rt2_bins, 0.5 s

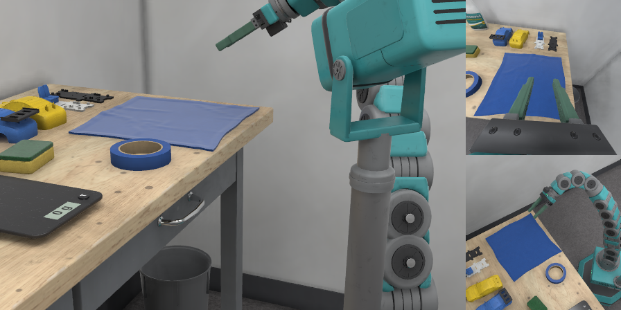R 601 90 1073, 56 61 -56, 74 -67 0, 40. Camera -732 643 1325, 87 -37 -33, -39 -92 0

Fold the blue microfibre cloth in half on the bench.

0 147 129 119 126 130 128 128
